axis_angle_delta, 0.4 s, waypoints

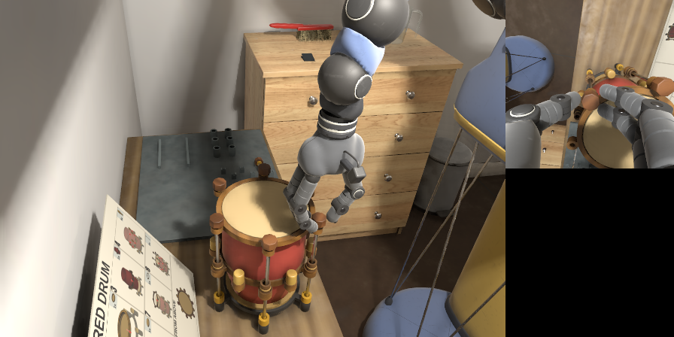R 635 147 276, 1 0 -100, 100 8 1, 25, tips 0 -24 177, 15 23 178, -15 23 178. Base. Camera 889 672 782, -19 -79 -58, -98 21 3

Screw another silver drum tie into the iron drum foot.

position: 0.0 0.2 0.0; rotation: 0.00 0.01 -1.00 25.1; gripper: 1.8; thumb: 0.0 0.5 -0.1; index: 0.0 -0.5 0.0; middle: 0.0 -0.3 0.0
